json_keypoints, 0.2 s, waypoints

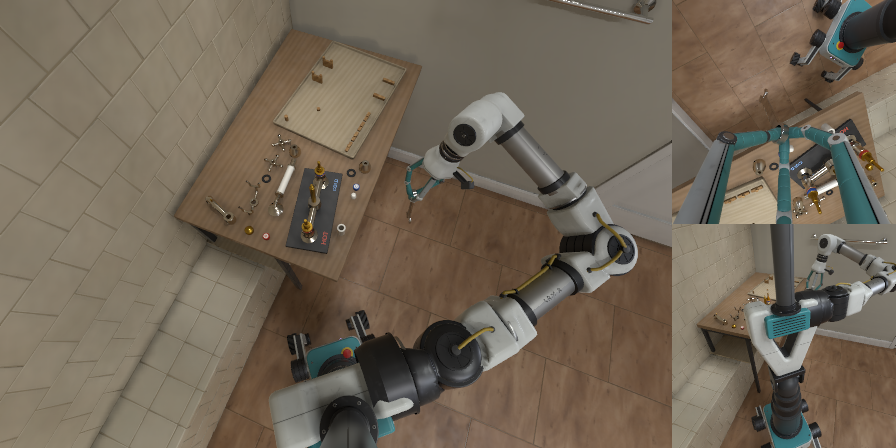R 451 -348 957, 4 20 -98, 10 97 21, 0, tips 0 -4 199, 4 3 200, -4 3 200. Base. Camera 138 -27 1753, 34 -10 -93, -30 -95 0
{"arm": {"points": [446.7, -372.7, 1074.7, 450.0, -357.9, 955.3, 452.0, -338.4, 959.4], "thumb": [0.0, -4.1, 199.3], "index": [4.0, 3.2, 199.8], "middle": [-4.4, 2.9, 199.5]}, "base": [0.0, 0.0, 0.000]}

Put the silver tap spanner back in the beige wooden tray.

{"arm": {"points": [449.3, -372.9, 1109.9, 450.1, -365.3, 988.9, 453.2, -331.4, 996.0], "thumb": [0.0, 10.2, 193.9], "index": [-13.8, -8.1, 191.2], "middle": [12.6, -7.5, 191.4]}, "base": [0.0, 0.1, 0.000]}
